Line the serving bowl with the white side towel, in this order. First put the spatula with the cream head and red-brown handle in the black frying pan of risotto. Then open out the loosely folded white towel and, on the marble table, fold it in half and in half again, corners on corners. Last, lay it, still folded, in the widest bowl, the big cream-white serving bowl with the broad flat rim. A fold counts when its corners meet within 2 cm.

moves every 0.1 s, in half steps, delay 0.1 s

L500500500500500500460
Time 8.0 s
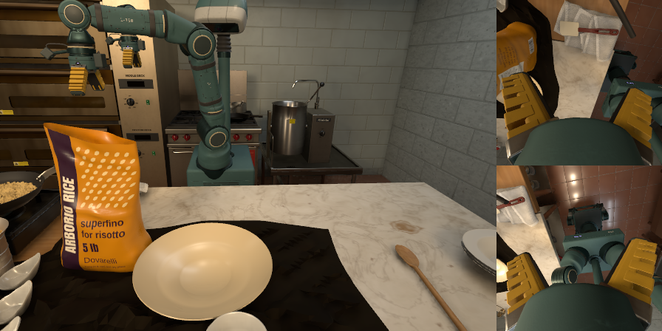C521 R380509554500600500491500600087e430482619 L387523452500600500491500600087e460485494

L500504500500502500460
L500508500500506500460
L497516501500514500500
L497526501500520500500
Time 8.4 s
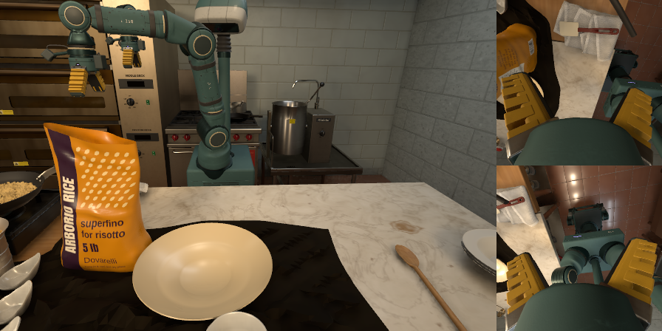C521 R380509554500600500491500600087e430482619 L387524452500600500497500600081e460485494

L497536501500526500460
L497542501500530500472
L497544501500534500500
L497544501500534500500
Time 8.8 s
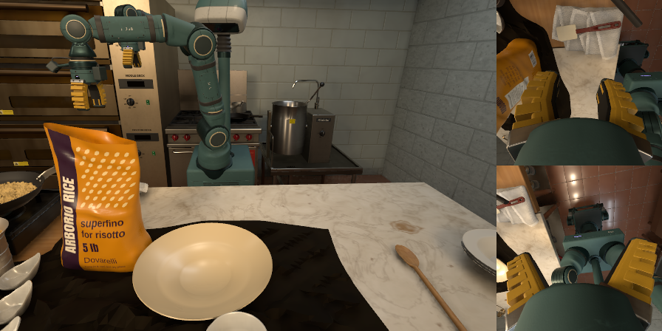C521 R380509554500600500491500600087e430482619 L386535453500600500523500597047e460485494

L496546500500534500500
L496546500500534500500
L497546503500534500500
L497544503500534500500
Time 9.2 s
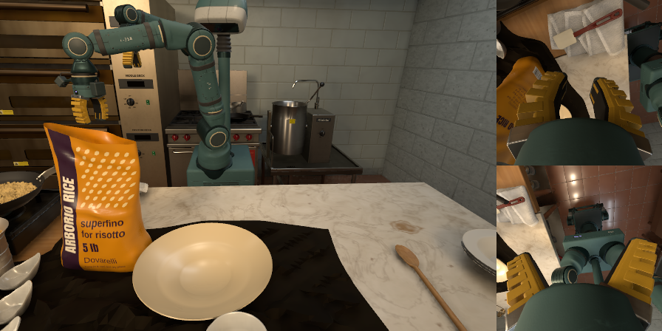C521 R380509554500600500491500600087e430482619 L386545453500600500547500588033e459485493

L497544501499534502500
L496546500499536502500
L496546500500536500500
L495546502500534500500
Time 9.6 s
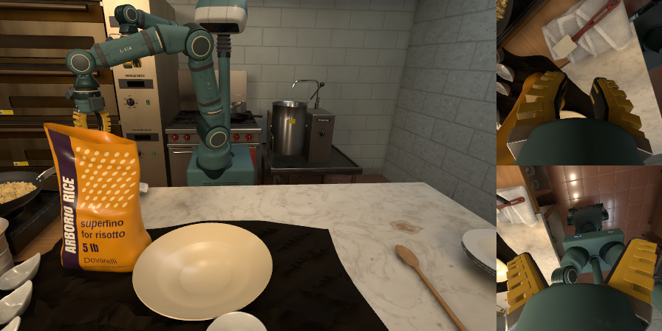C521 R380509554500600500491500600087e430482619 L385554453500600500567500574033e457486492

L497546503500534500500
L497546501500536500500
L497548501500534500500
L495550502500532500500
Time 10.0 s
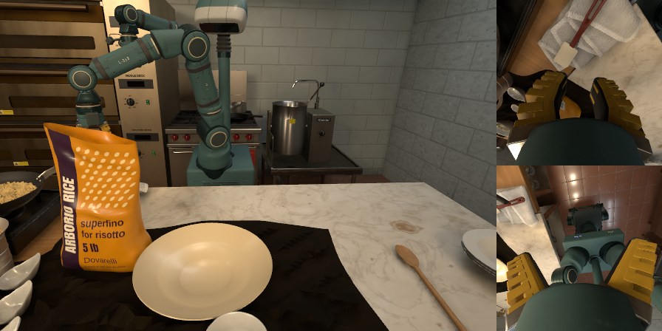C521 R380509554500600500491500600087e430482619 L384566454500600500586500551033e455487490

L495558502500530500500
L492568503500528500500
L490580503499524502500
L488590504499522502500
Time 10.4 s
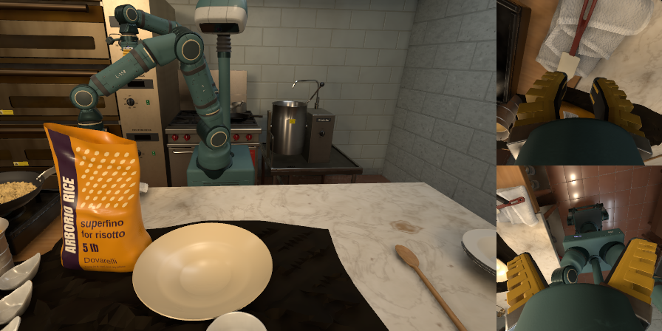C521 R380509554500600500491500600087e430482619 L382582454500600500594500533033e449490487

L489588502500518500500
L489578502500514500500
L492562503500510500500
L495540502499506502500
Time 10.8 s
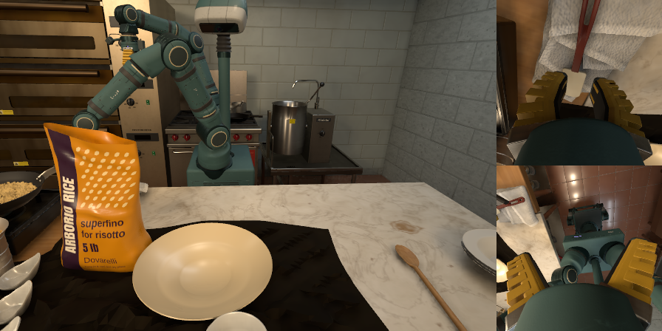C521 R380509554500600500491500600087e430482619 L380597455501600500597499524033e440495482

L497522501499504502500
hold
hold
hold
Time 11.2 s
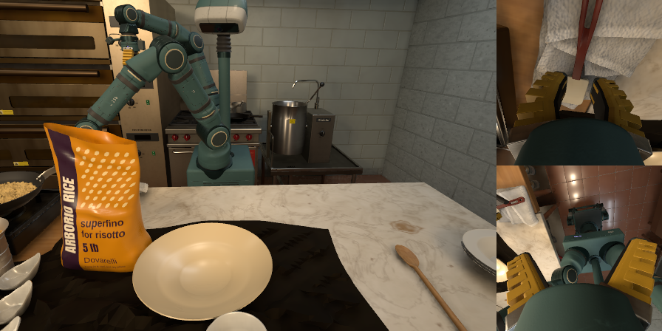C521 R380509554500600500491500600087e430482619 L380599455500600500598500522033e439496481

hold
L498510499
L497524497
L497538497500502500500
L496542499
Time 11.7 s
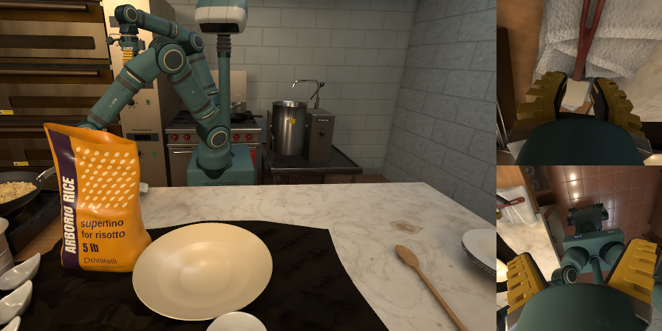C521 R380509554500600500491500600087e430482619 L379603455500600500598500522033e436498480

L498534499
L500522500
L500510500
hold
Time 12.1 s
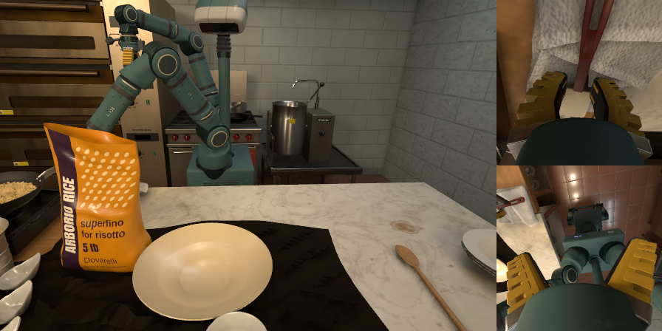C521 R380509554500600500491500600087e430482619 L379610454500600500598500521033e433500478

hold
hold
L500504500
L500510500
L500512500
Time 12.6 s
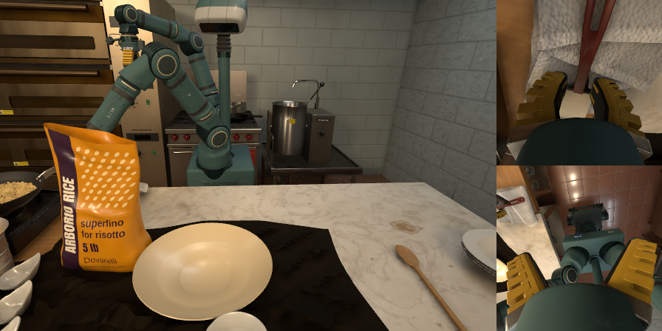C521 R380509554500600500491500600087e430482619 L379611454500600500598500521033e433501478

L500512500
L500512500
L500512500
L500510500
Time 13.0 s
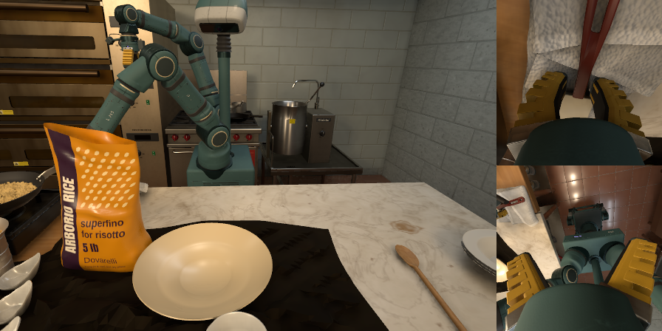C521 R380509554500600500491500600087e430482619 L379613454500600500598500521033e431502477

L500510500
L500512500
L500514500
L500500500
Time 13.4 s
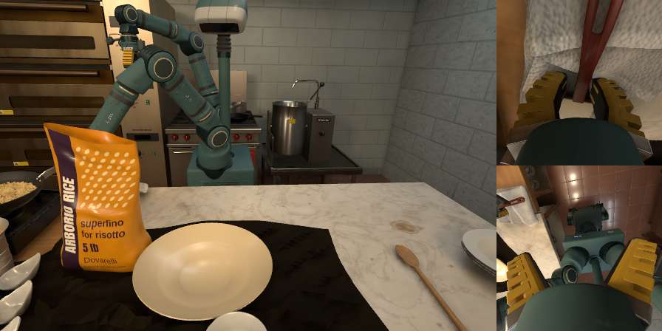C521 R380509554500600500491500600087e430482619 L379615454500600500598500521033e430503476

hold
hold
hold
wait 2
L500502500500500500490
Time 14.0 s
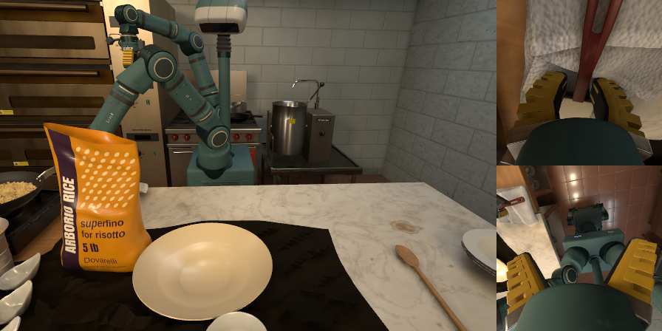C521 R380509554500600500491500600087e430482619 L379614454500600500598500521033e431503477

L501504498500500500490
L501504498500500500490
L501504498500500500490
L499504497500500500490
L500504496500500500490
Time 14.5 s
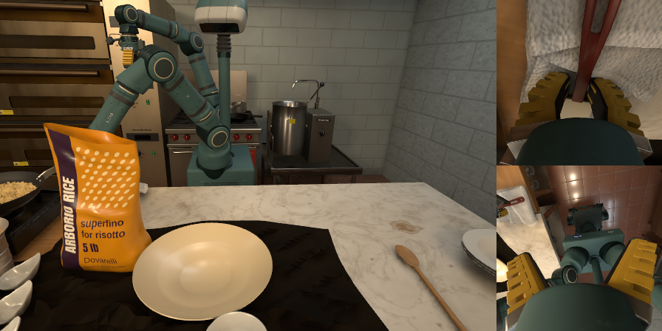C521 R380509554500600500491500600087e430482619 L379614454500600500598500521026e430503476

L501504496500500500490
L501504498500500500491
L499504497500500500491
L499504497499500502491
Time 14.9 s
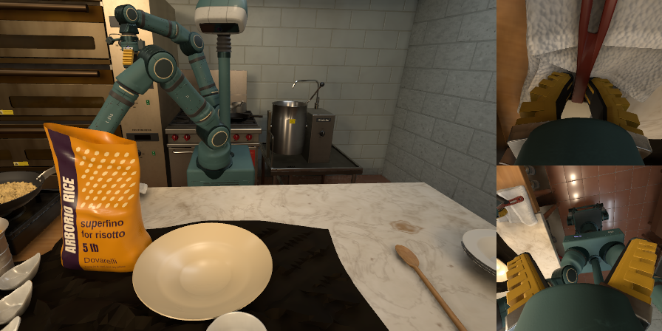C521 R380509554500600500491500600087e430482619 L379614454501600500598499521018e430503476

L499504497499500502493
L501504498500500500494
L500504500500500500494
L499504497500500500495
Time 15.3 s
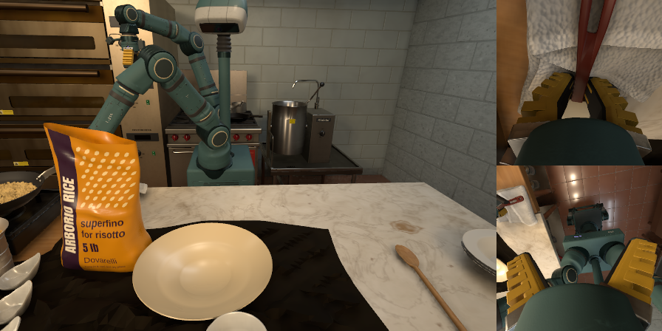C521 R380509554500600500491500600087e430482619 L379614454500600500598500521015e431503476

L499504497500500500495
L500504500500500500495
hold
hold
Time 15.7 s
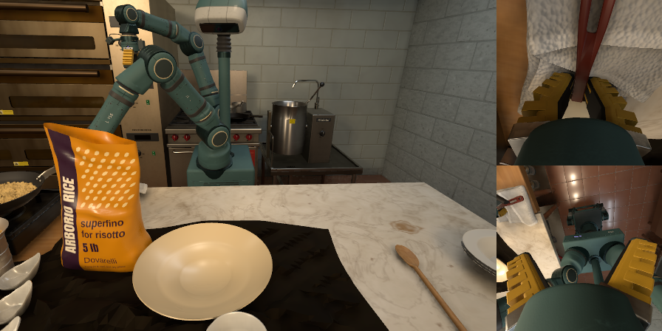C521 R380509554500600500491500600087e430482619 L379614454501600500598499521014e431503476

L501498498
L501490496
L506478491
L509462488
